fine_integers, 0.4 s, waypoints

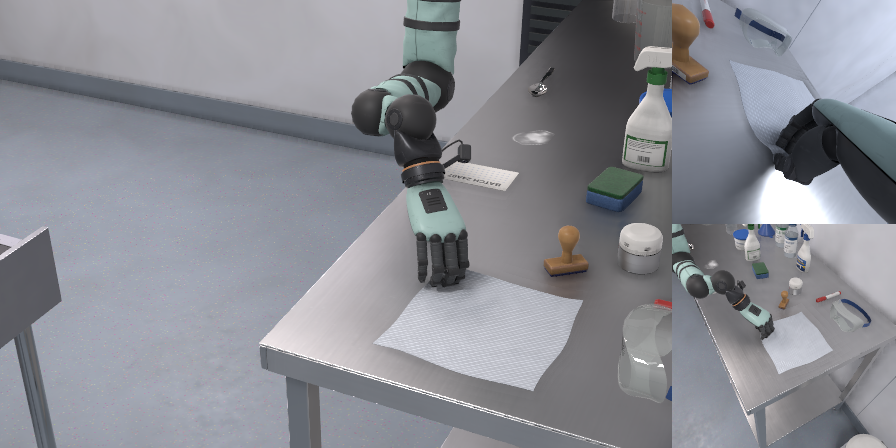R 413 186 13, 4 3 -100, 72 69 5, 7, tips 16 41 122, 22 63 124, 5 63 124, -12 62 122, -31 63 110. Base. Camera 1666 658 861, -77 -40 -50, -45 89 -2
41308,18624,1280,12282,28668,701,718,1588,4062,12160,2187,6257,12402,500,6301,12410,-1213,6228,12155,-3144,6318,10952,0,0,0

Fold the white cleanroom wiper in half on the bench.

41213,18575,1105,12282,28685,654,1164,1527,3843,12303,2143,5860,12442,500,6033,12491,-1220,5903,12155,-3107,6028,10952,-30,23,0
